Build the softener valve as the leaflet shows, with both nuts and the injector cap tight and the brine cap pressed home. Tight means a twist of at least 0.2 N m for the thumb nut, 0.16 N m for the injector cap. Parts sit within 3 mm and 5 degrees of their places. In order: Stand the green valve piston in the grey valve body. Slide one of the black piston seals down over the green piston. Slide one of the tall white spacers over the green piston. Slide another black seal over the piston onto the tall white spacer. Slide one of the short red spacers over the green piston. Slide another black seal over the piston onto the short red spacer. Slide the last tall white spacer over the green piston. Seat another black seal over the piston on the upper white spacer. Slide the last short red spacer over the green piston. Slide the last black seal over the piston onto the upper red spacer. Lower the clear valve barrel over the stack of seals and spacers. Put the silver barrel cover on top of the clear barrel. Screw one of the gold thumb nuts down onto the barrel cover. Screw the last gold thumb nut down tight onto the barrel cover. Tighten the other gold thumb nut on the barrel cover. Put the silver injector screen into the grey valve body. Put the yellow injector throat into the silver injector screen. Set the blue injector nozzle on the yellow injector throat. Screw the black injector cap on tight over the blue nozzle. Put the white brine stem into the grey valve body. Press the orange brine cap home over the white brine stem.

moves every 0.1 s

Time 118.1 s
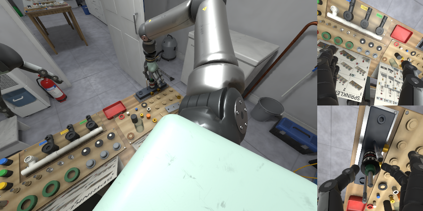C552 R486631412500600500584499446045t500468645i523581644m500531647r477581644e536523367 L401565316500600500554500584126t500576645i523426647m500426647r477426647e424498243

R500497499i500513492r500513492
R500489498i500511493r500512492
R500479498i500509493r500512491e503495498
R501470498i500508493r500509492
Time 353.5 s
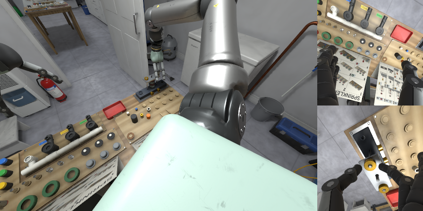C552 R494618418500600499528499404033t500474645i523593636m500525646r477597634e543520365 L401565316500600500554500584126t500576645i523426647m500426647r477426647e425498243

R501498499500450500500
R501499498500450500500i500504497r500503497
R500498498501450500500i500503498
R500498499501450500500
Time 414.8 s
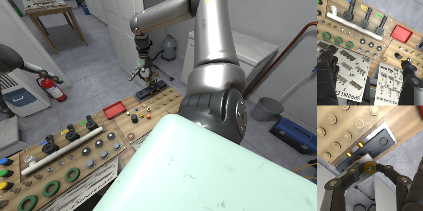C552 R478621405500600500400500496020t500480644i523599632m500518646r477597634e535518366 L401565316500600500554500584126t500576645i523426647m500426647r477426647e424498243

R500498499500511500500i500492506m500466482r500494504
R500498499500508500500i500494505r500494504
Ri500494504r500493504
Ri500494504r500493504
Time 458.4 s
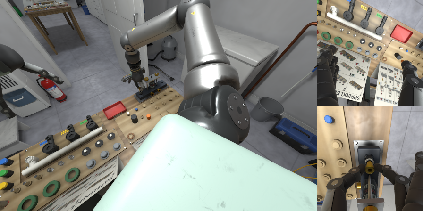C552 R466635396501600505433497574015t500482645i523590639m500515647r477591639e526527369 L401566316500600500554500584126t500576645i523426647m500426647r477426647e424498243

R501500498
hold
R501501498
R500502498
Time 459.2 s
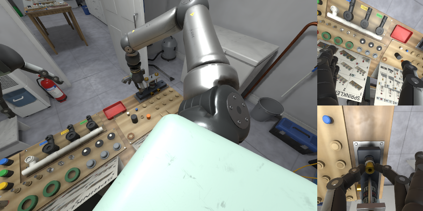C552 R466637396501600505433497574015t500482645i523590639m500515647r477591639e526527369 L401566316500600500554500584126t500576645i523426647m500426647r477426647e424498243

hold
R501500499
hold
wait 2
R501500498
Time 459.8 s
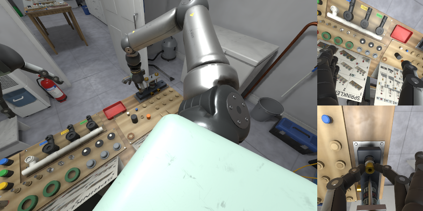C552 R466638396501600506433497574015t500482645i523590639m500515647r477591639e526528369 L401566316500600500554500584126t500576645i523426647m500426647r477426647e424498243

R501501498
R501502499
R500502499
R500502499
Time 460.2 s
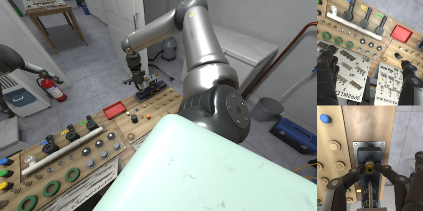C552 R466639396501600505433497574015t500482645i523590639m500515647r477591639e526528369 L401566316500600500554500584126t500576645i523426647m500426647r477426647e424498243

R500502499
hold
R501500498
hold
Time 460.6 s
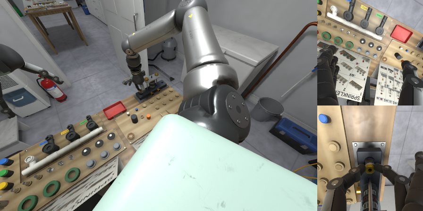C552 R466640396501600506433497574014t500482645i523590639m500515647r477591639e525529370 L401566316500600500554500584126t500576645i523426647m500426647r477426647e424498243

hold
R500499499
hold
hold
hold
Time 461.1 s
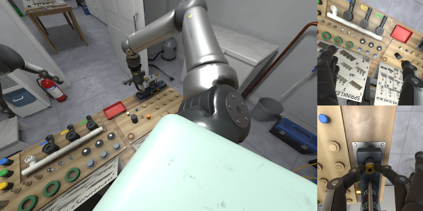C552 R466640396501600505433497574014t500482645i523590639m500515646r477591639e525529370 L401566316500600500554500584126t500576645i523426647m500426647r477426647e424498243

R500500499
R500501498
hold
R501501498
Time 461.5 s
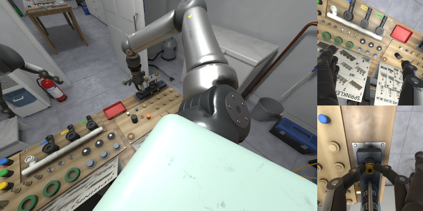C552 R466640396501600506433496574014t500483645i523590639m500514646r477591639e525529370 L401566316500600500554500584126t500576645i523426647m500426647r477426647e424498243

Rt500504498i500499500m500495498r500504497
Rt500505498i500498501m500494498r500503498
Rt500505498i500497502m500493498r500502498
Rt500506498i500494503m500491497r500501500
Ri500493504r500498501
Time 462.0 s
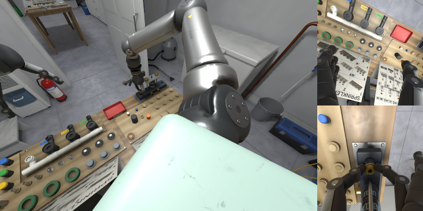C552 R466640396501600506433496574013t500483644i523588640m500514646r477592638e525529370 L401566316500600500554500584126t500576645i523426647m500426647r477426647e424498243

Rt500504499i500496502m500493498r500497502
Rt500501500i500502499m500498500r500499501
Rt500499500i500505497m500501500r500501499
Rr500502499
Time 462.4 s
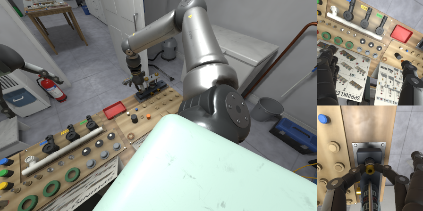C552 R466640396501600506433496574014t500483644i523585641m500515646r477591639e525529370 L401566316500600500554500584126t500576645i523426647m500426647r477426647e424498243

Rt500499500m500501500
Rt500499500m500501500
Rt500497500m500503500
Rt500495500m500504500
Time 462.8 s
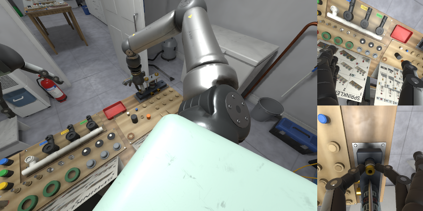C552 R466641396501600505433497574019t500481644i523588640m500517646r477592638e525529370 L401566316500600500554500584126t500576645i523426647m500426647r477426647e424498243

hold
R500499499t500498500i500505497m500503500r500504497
R500498499t500499500i500509494
R500492499i500510493r500504496
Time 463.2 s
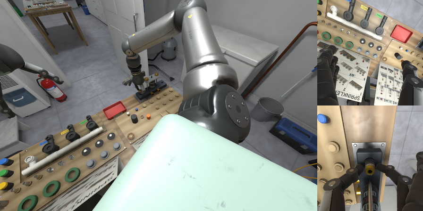C552 R466640396501600505433497574025t500478644i523594636m500520646r477595636e525529370 L401566316500600500554500584126t500576645i523426647m500426647r477426647e424498243

R500485498i500509493m500501500r500504496
R499481493i500507495r500504497
R499480488i500505496
R498488481499501500500t500499500
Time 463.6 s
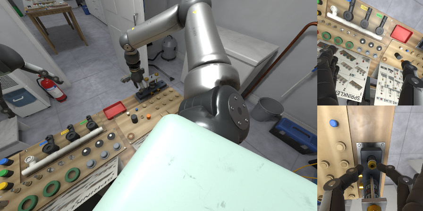C552 R465633393501600506433496574026t500478644i523602630m500521646r477597634e527526369 L401566316500600500554500584126t500576645i523426647m500426647r477426647e424498243

R497497476498502500500r500504497
R497502473498503500500r500504496
R497503473r500504496
R498503472499502500500
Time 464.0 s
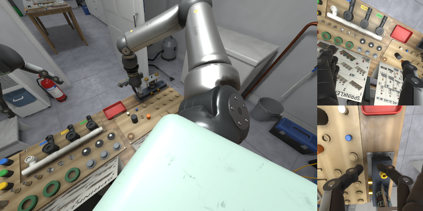C552 R464634382501600503436498576026t500477645i523602630m500521646r477601631e528526369 L401566316500600500554500584126t500576645i523426647m500426647r477426647e424498243

R498502472499502500500
R497502472498502501500
R495502473498502501500
R496505475499502500500
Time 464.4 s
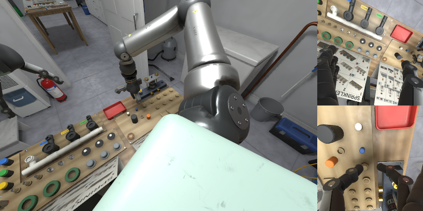C552 R462636371500600501438499578027t500477645i523602630m500521646r477602629e526526369 L401566316500600500554500584126t500576645i523426647m500426647r477426647e424498243

R497509477499502500500
R499516484
R500521492
R501518496
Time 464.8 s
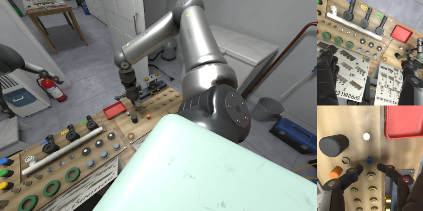C552 R462644365500600500439500579027t500477645i523602630m500521646r477602629e523528369 L401566316500600500554500584126t500576645i523426647m500426647r477426647e424498243

R501512498
R500505499
hold
R501499499
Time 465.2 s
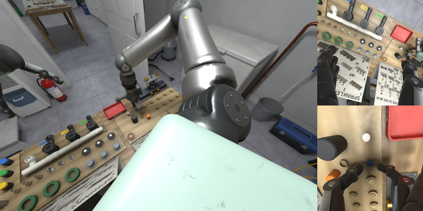C552 R462646365500600500439500579027t500477645i523602630m500521646r477602629e521530370 L401566316500600500554500584126t500576645i523426647m500426647r477426647e424498243

hold
Rt500501500m500499500
R501502499
R501505499t500504499i500498502m500493498r500498502
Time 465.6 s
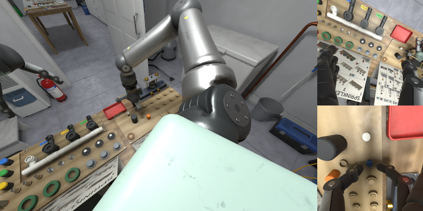C552 R462647365500600500439500579025t500477645i523602630m500520646r477602629e521530370 L401566316500600500554500584126t500576645i523426647m500426647r477426647e424498243

R501508499t500502500i500500499m500498500r500501500e493500499
R500509499i500499500m500497500r500500501
R501507498t500504499i500498502m500494498r500496504e492498499
R501505498t500499500i500502498m500501500r500499500
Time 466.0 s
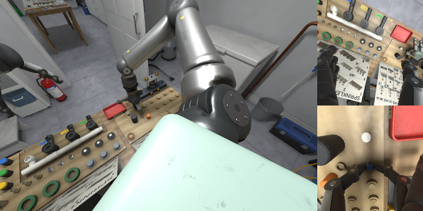C552 R462650365500600500439500579019t500479644i523598633m500517646r477601630e519529369 L401565316500600500554500584126t500576645i523426647m500426647r477426647e425498243

Rt500500501m500502501r500501499e495497499
Rt500499501
Ri500504496
hold
Rt500502500i500504497m500498500
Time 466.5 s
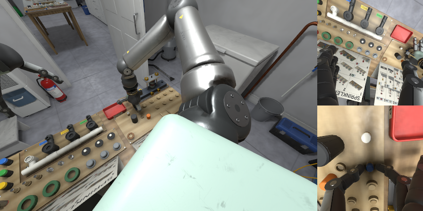C552 R462651365500600500439500579021t500479645i523599632m500518647r477603629e518528369 L401565316500600500554500584126t500576645i523426647m500426647r477426647e425498243

Rt500505500m500495500
hold
Rt500505500m500495500
Rt500505500m500495500
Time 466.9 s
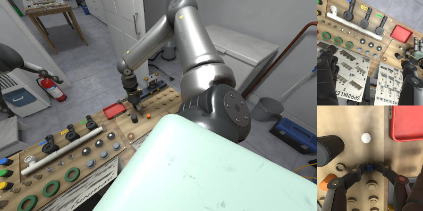C552 R462651365500600500439500579013t500483645i523602629m500515647r477603629e518528369 L401565316500600500554500584126t500576645i523426647m500426647r477426647e425498243

Rt500502499m500496498
Rt500504498i500496503m500491496r500496503
Rt500505497i500494505m500489495r500494505
Rt500507497i500494505r500494505
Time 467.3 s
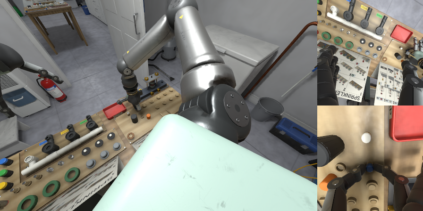C552 R462651365500600500439500579011t500484645i523599632m500513646r477599632e518529369 L401565316500600500554500584126t500576645i523426647m500426647r477426647e425498243

Ri500494505r500494505
Ri500494505r500494505
Rt500506498i500493505r500493505
Ri500493505r500493504
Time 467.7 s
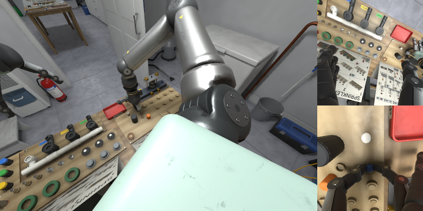C552 R462651365500600500439500579011t500484644i523592638m500513646r477592638e518529369 L401565316500600500554500584126t500576645i523426647m500426647r477426647e425498243

Rr500494504
Ri500495503r500493504
R500496498r500493504
R500494498
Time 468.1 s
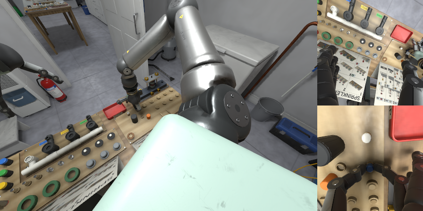C552 R462650365500600500439500579011t500484644i523586642m500513646r477584643e518528369 L401565316500600500554500584126t500576645i523426647m500426647r477426647e425498243

R500492498i500497502r500496502
R501490499i500497502r500497501
R501489499
R500490499i500499500r500497501
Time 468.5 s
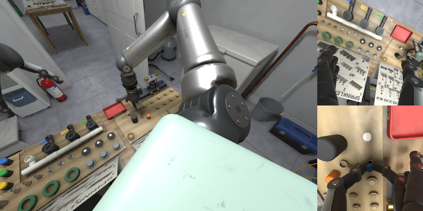C552 R462646364500600500439500579011t500484644i523583643m500513646r477580644e519526369 L401565316500600500554500584126t500576645i523426647m500426647r477426647e425498243

R500492499
R500495499
Ri500498501
hold
hold
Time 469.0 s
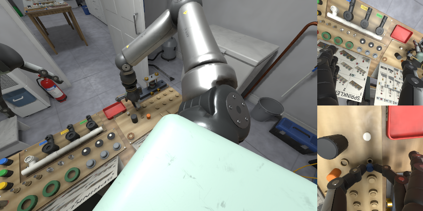C552 R462645365500600500439500579011t500484644i523581644m500513646r477578645e520525368 L401565316500600500554500584126t500576645i523426647m500426647r477426647e425498243

R501492499
R501484499
R501479502
R501478508
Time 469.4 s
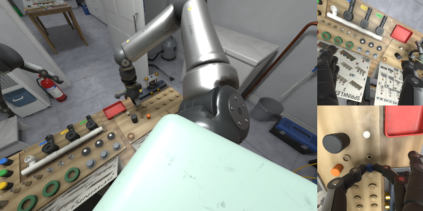C552 R462639365500600500439500579011t500484644i523581644m500513646r477578645e523523368 L401565316500600500554500584126t500576645i523426647m500426647r477426647e425498243

R502483516500499500500
R503489523500498500500
R504493525
R503494526500498500500
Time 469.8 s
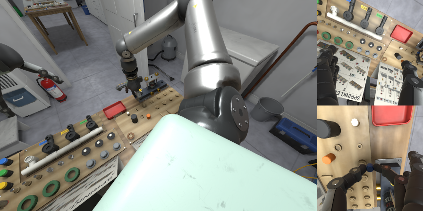C552 R463634376500600500437500578011t500484644i523581644m500513646r477578645e526521367 L401565316500600500554500584126t500576645i523426647m500426647r477426647e425498243

R504494525
R504493525501499500500
R504493526501498500500
R505494526
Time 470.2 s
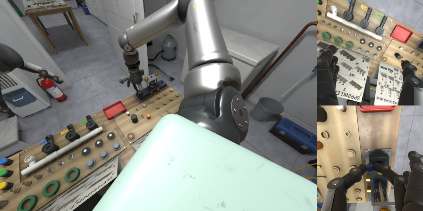C552 R465632387500600500436500576011t500484644i523581644m500513646r477578645e527521367 L401565316500600500554500584126t500576645i523426647m500426647r477426647e424498243

R505497526501498500500
R504499523
R502504514
R501507503
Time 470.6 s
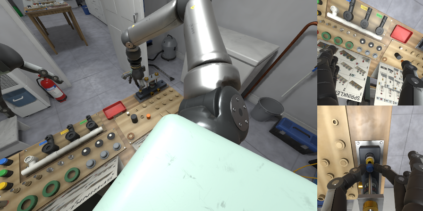C552 R466633396500600500434500575011t500484644i523581644m500513646r477578645e525522367 L401565316500600500554500584126t500576645i523426647m500426647r477426647e424498243

R501505499
hold
R501499498
hold
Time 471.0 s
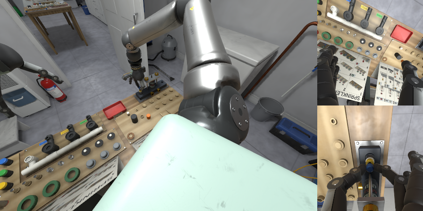C552 R466634396500600501434499575011t500484644i523581644m500513646r477578645e525522368 L401565316500600500554500584126t500576645i523426647m500426647r477426647e424498243

hold
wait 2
R500500498
hold
R501501499
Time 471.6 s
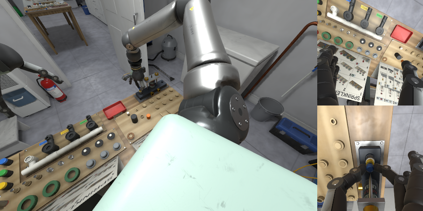C552 R466634396500600501434499575011t500484644i523581644m500513646r477578645e525523368 L401565316500600500554500584126t500576645i523426647m500426647r477426647e424498243

R501501499
R501501498
R500501498
R500501499
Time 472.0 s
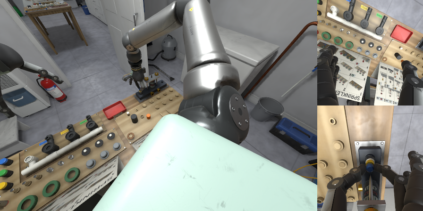C552 R466635396500600501434499575011t500484644i523581644m500513646r477578645e525523368 L401565316500600500554500584126t500576645i523426647m500426647r477426647e424498243

R500500499
hold
R501499498
hold
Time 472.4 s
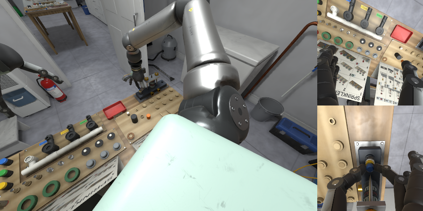C552 R466636396500600501434499575011t500484644i523581644m500513646r477578645e525523368 L401565316500600500554500584126t500576645i523426647m500426647r477426647e424498243

hold
hold
R500500499
R500501499
R501502499
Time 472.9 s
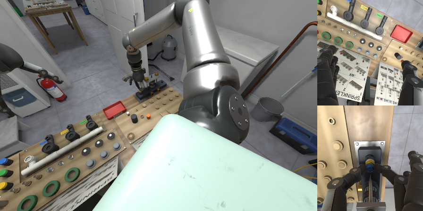C552 R466636396500600501434499575011t500484644i523581644m500513646r477578645e524524368 L401565316500600500554500584126t500576645i523426647m500426647r477426647e424498243

R501501498
R501501498
R500501498
hold
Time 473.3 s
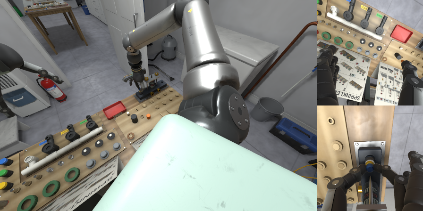C552 R466637396500600501434499575011t500484644i523581644m500513646r477578645e524524368 L401565316500600500554500584126t500576645i523426647m500426647r477426647e424498243

hold
R501500499499500500500t500505499i500499500m500493498
Rt500502499i500499500m500498499
Rt500499500i500501500m500501500
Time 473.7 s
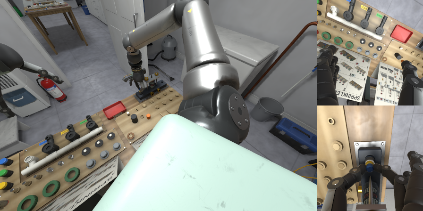C552 R466637396500600500434500575012t500484645i523580644m500514646r477578645e524524368 L401565316500600500554500584126t500576645i523426647m500426647r477426647e424498243

Ri500501500
Rt500499500m500501500
Rt500498500m500501500
Rt500496500m500503500
Rt500492500i500507496m500508500r500508496
Rt500489500i500514491m500512500r500516491
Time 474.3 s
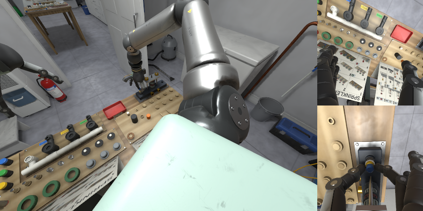C552 R466637396500600500434500575019t500480645i523582644m500517646r477579644e524524368 L401565316500600500554500584126t500576645i523426647m500426647r477426647e424498243

Rt500488500i500515490m500513500r500517490
Rt500490500i500514490m500511500r500515490
Ri500510492r500510492
Rr500507494
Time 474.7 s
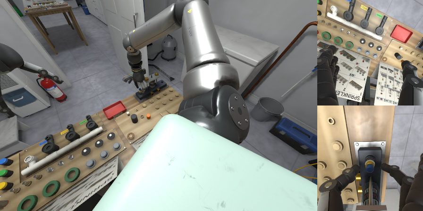C552 R466637396500600500434500575044t500469645i523599633m500530646r477598633e524524368 L401565316500600500554500584126t500576645i523426647m500426647r477426647e424498243

Ri500504497
Rr500503498
R500495498
R500491498
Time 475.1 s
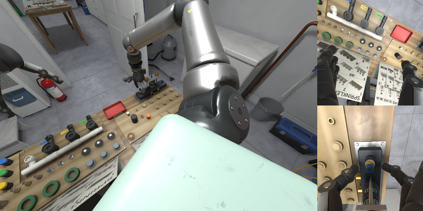C552 R466637396500600500434500575046t500467645i523602630m500531646r477603629e524524368 L401565316500600500554500584126t500576645i523426647m500426647r477426647e424498243

R501487498i500501499
R501485499i500502498
R501488499
R501491499
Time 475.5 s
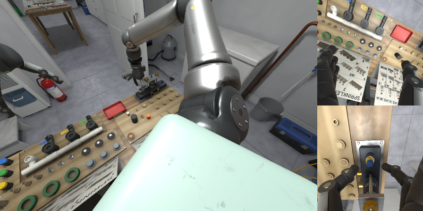C552 R466632396499600500434500575046t500467645i523601631m500531646r477603629e526522367 L401565316500600500554500584126t500576645i523426647m500426647r477426647e424498243

hold
hold
hold
R499498489501497500500
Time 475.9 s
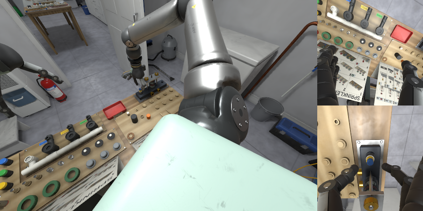C552 R466631396500600500434500575046t500467645i523601631m500531646r477603629e526521367 L401565316500600500554500584126t500576645i523426647m500426647r477426647e424498243

R498498479501494500500
R497497470500492500500
R497498464500491500500
R497499462500491500500
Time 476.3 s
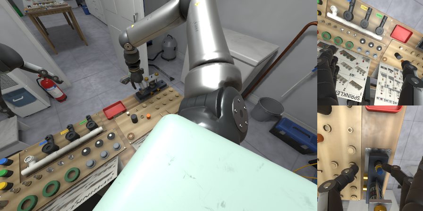C552 R465631385500600500426500567046t500467645i523601631m500531646r477603629e528519367 L401565316500600500554500584126t500576645i523426647m500426647r477426647e424498243

R498499463500490500500
R498500463500490500500
R498500462499490500500
R497499461499490500500
